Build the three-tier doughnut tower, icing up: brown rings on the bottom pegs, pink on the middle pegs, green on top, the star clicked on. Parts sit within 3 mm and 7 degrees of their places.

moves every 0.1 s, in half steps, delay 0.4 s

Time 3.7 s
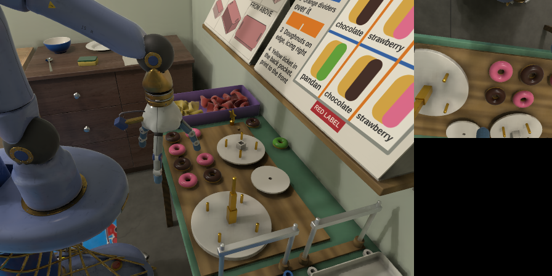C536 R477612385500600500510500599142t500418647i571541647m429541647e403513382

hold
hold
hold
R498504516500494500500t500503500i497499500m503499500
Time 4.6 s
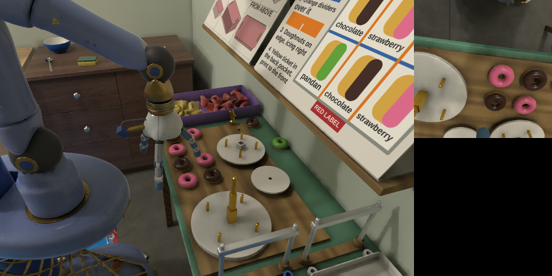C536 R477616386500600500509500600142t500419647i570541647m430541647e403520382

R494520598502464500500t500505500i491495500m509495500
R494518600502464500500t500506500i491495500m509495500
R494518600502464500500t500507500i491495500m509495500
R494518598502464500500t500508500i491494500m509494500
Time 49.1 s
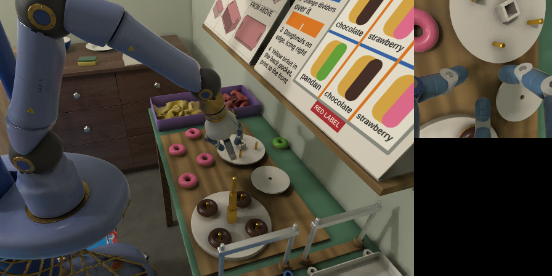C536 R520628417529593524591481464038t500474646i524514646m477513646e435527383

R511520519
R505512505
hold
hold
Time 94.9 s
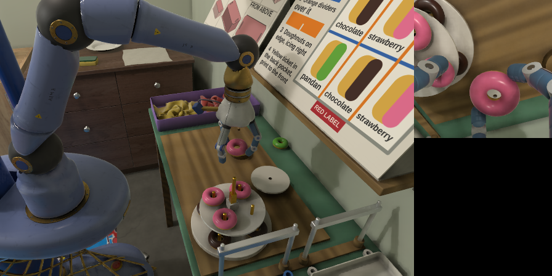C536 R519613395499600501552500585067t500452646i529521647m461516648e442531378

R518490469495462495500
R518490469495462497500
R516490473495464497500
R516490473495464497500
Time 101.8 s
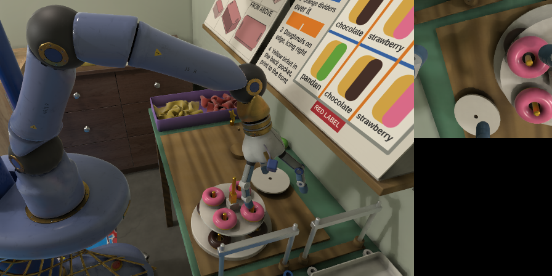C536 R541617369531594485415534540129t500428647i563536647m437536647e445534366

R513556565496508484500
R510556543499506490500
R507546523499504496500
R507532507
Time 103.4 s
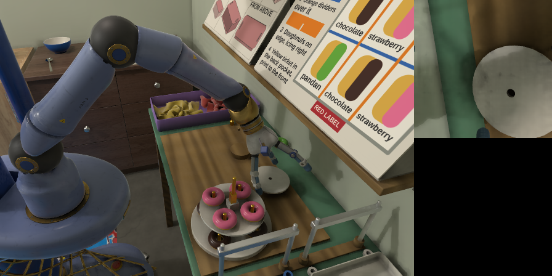C536 R554638399552581473428558538142t500418647i571541646m429541647e459543388

Ri498498500m500500499
Rm501499499
Ri497498500
Ri496498500m503498500
Ri496498501m505497501
Ri495497500m505497501
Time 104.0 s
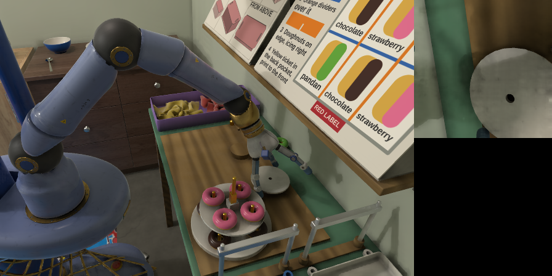C536 R554640398552581473428558538142t500418647i570541646m429541647e460544388

Ri495497500m505497501
Rm505497500
Ri495497500m504498500
Ri495497500m504498500
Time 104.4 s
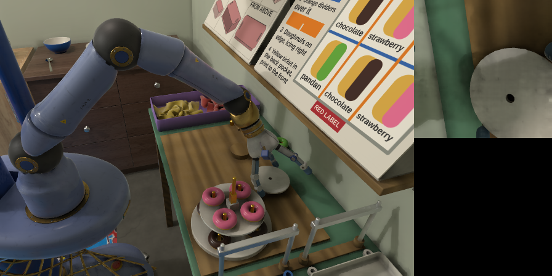C536 R554640398552581473428558538140t500418647i565538647m433538646e460544388

Ri494497500m505497500
Ri493497500m506497500
Ri492497500m508497501
Ri489497501m511497501
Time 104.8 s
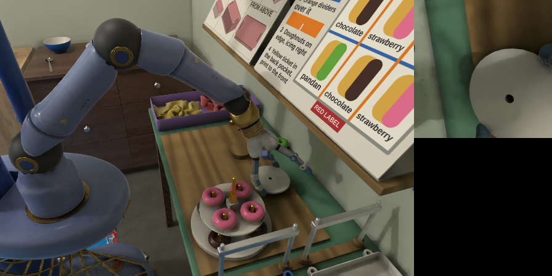C536 R554640398552581473428558538132t500418647i560534647m438536647e460544388

Ri487497501m514497502
Ri484497501m516497502
Ri483498501m517498502
Ri483499501m518499502
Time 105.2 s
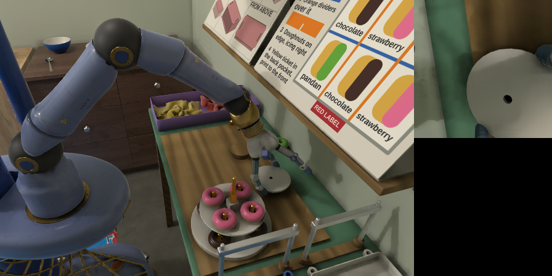C536 R554640398552581473428559538130t500418647i559532646m438534646e460544388

hold
hold
hold
hold
R500490500
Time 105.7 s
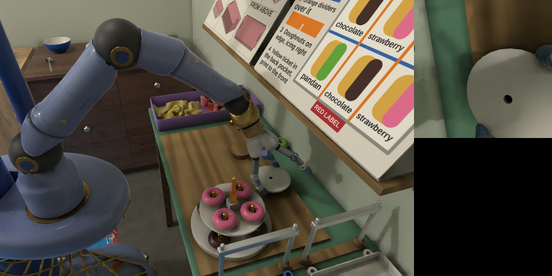C536 R554640398552581473428559538130t500418647i558533646m439535646e460544388

R498480498
R493464493
R488450486
R476434473500500498500
R467424464499500496500
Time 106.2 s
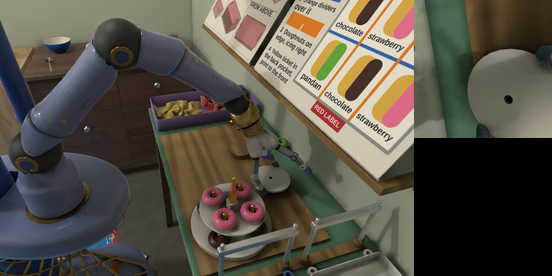C536 R554639398552581473428559538130t500418647i558533646m439535646e459544388

R459418455499500496500
R455418452499500496500
R452420450
R450420447
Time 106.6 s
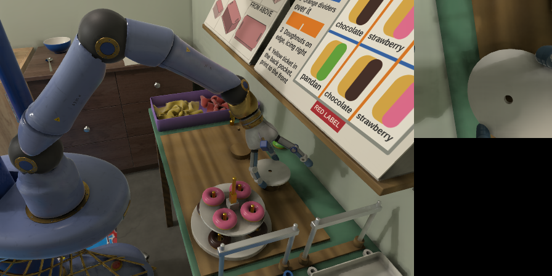C536 R552629395553581473429559538130t500418647i558533646m439535646e453538385

R454426444
R455434442498500502500
R453454438499500504500
R450476436501502506500
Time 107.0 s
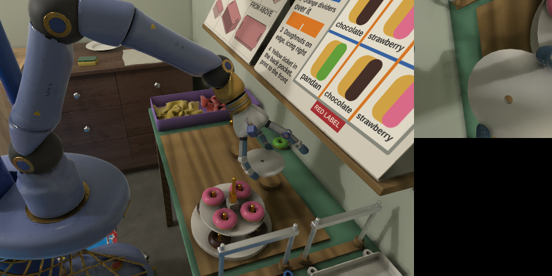C536 R542611385556579473431562537130t500418647i558533646m439535646e436528381

R455498442501502506500
R465514452501502506500
R477520469
R488520486500500502500
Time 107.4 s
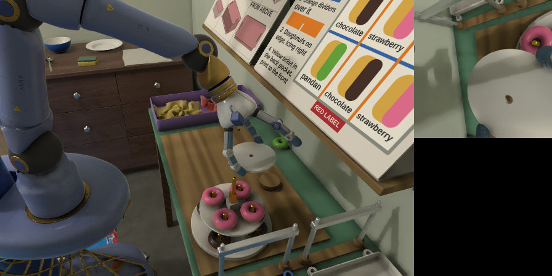C536 R532598373555579473430561537130t500418647i558533646m439535646e421523380

R495514497500500502500
hold
hold
hold
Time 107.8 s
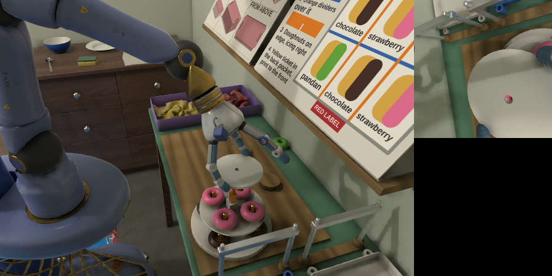C536 R524600362552581473429559538130t500418647i558533646m439535646e415522380

hold
R500504500503500504500
R500508500505500507500
R500510500505500505500
R500510500503500504500
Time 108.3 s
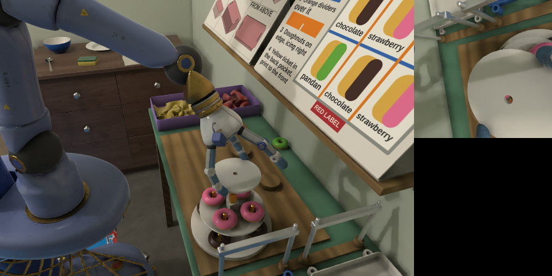C536 R523601362551581473428558538130t500418647i558533646m439535646e415522380

R500506500502500502500
hold
hold
R500498500
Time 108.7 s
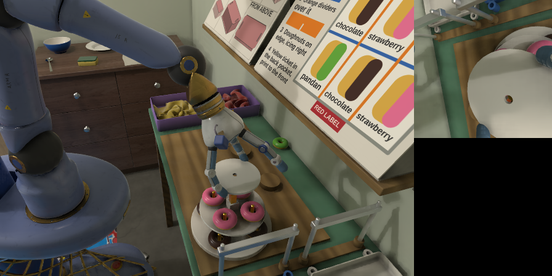C536 R523603362549584475426555539130t500418647i558533646m439535646e416522379

hold
R500498500
R500498500
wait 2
R500510500
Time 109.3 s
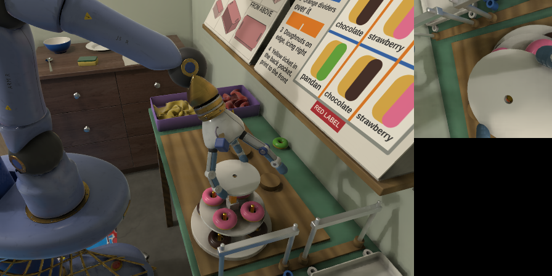C536 R523604362548584476426554540130t500418647i558533646m439535646e417522379

R500524500
R500540498
R500550498
R500546498
R500532500
R498518500
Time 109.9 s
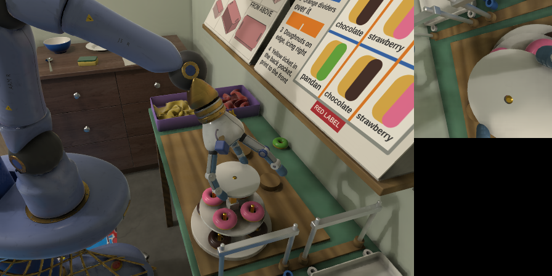C536 R524606362548584476426554540130t500418647i558533646m439536646e418522379

hold
R500498500
hold
Ri498499501m513496502
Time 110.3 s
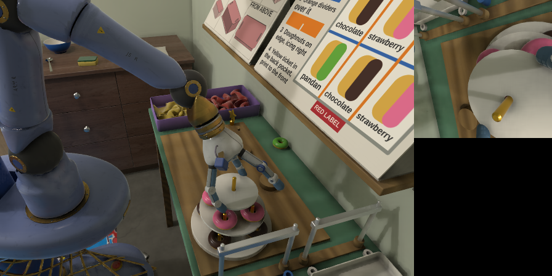C536 R524615362548584476426554540130t500418647i558533646m439536646e422523377

R500500500i499500500m505499501
Ri500501500m499500500
Rt500498500i499501500m498501500
Ri500501500m498502500
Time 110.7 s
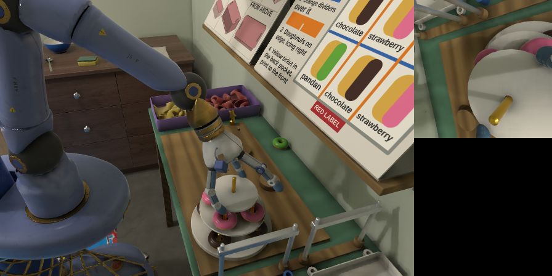C536 R523616362548584476426554540130t500418647i558533646m439536646e422523377

Rt500498500i501501500m498502500
Ri505503500m495504500
Rt500501500i509505500m494503500
Rt500502500
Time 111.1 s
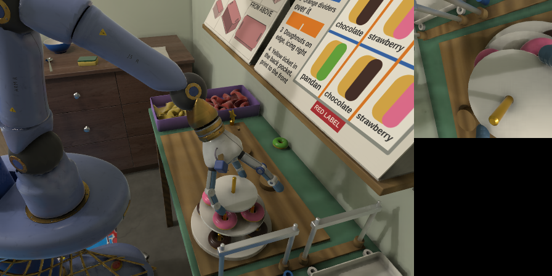C536 R523616362548584476426554540134t500417647i560534646m437536646e422523377

Ri505503501
Rt500503500
hold
R500498500
R500492500
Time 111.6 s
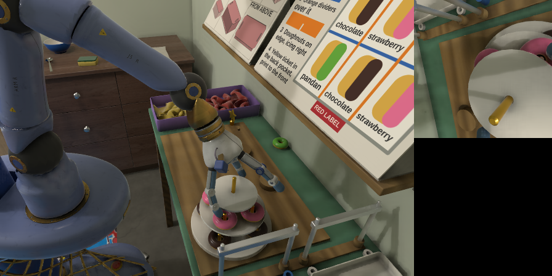C536 R523616362548584476426554540142t500417647i568539646m431540646e422523377

R500482500
R501466506500498502500
R501456518500494502500
R498458545502488502500
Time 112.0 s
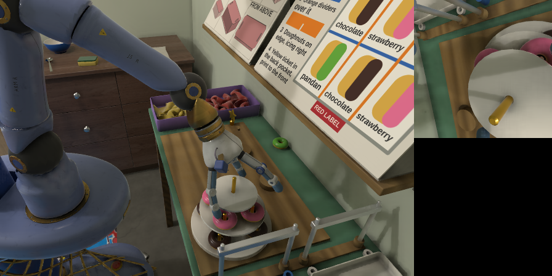C536 R523616362548584476426554540142t500420647i570540647m430540646e422523377

R498470571504482501500
R507486592504474501500
R516500601504468499500
R522510600504466499500
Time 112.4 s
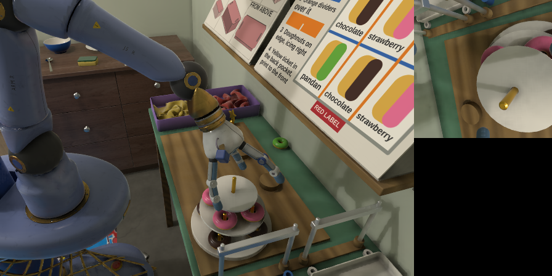C536 R524610364548585477425553538142t500420647i570540647m430540646e419523378

R528516597504464497500
R536524594503462493500
R541532591505462491500
R543542591505462489500
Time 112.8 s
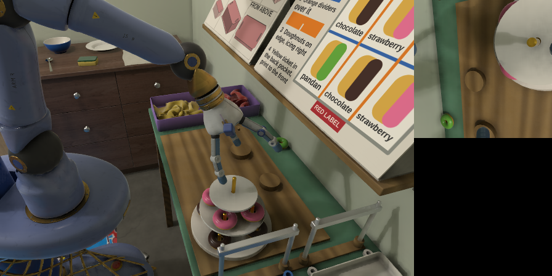C536 R525606382551585488419552526142t500420647i570540647m430540646e418522380

R543548591504462485500
R543550591504464483500
R547550590506464483500
R549550590505466481500
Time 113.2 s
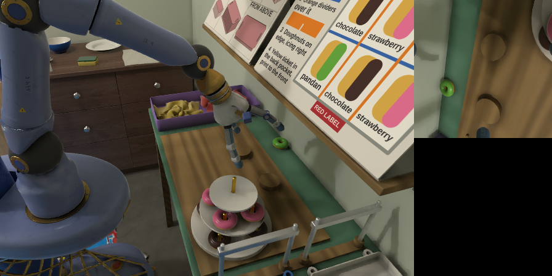C536 R532611403555584504416555504142t500420647i570540647m430540646e427525380

R549550586503468479500
R542546579503470479500
R536542566503474481500
R527532551502480484500
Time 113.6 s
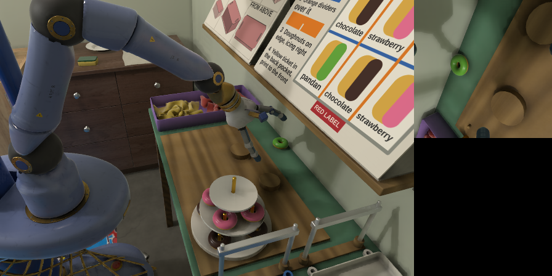C536 R542621424560577521424563483142t500420647i570540647m430540646e442531381

R519522536500486488500
R510510517501492492500
hold
hold
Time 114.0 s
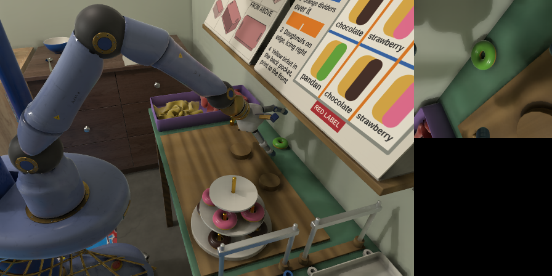C536 R552631441563569536439573469142t500420647i570540647m430540646e454539389

R500498500
Rt500500499i499499499m504498500
Rt500510503i490494503m512493504
R500500500t500520506i490494503m512493504
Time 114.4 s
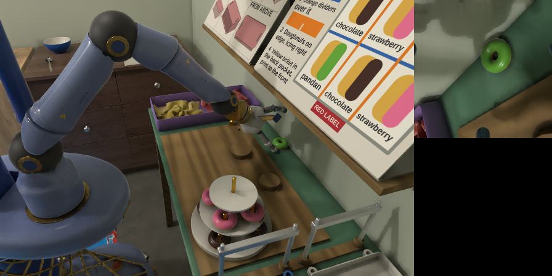C536 R554634446564565541445576465142t500420647i570540647m430540646e456542394

Rt500520505i489494503m512493503
Rt500521504i492496501
Rt500525500i494497500m505497500
Rt500526498i495497500m504497500
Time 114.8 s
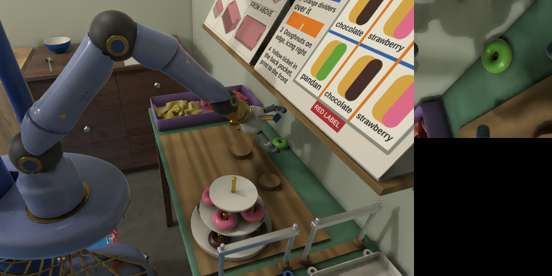C536 R554634446564565541445576465133t500425648i565537648m437537648e456542394

Rt500526496i495497500m504497500
Rt500525493i495497499m504498499
Rt500524491i495497499m504498499
Rt500523489i496497499m504498499
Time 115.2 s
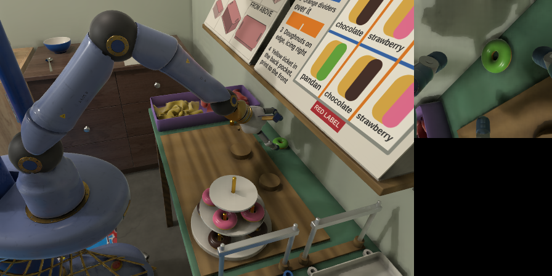C536 R554634446564565541445576465098t500454653i555532649m446531650e456542394

Rt500521487i495497499m504498499
Rt500520485i495497499m504498499
R502500502t500517486m504498499
R513504504t500514488i497498499m504498499
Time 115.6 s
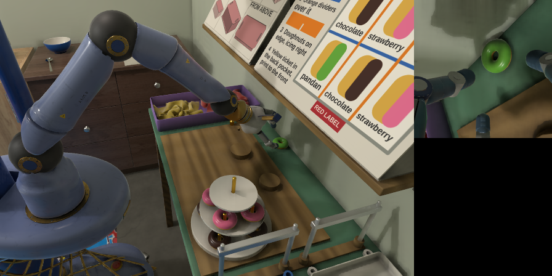C536 R554634446564565541445576465069t500485644i549528649m451528649e456542394

R525508508t500512490i498499499
R536510513502502500500t500511490
R543514516t500511485
R543524516t500509489
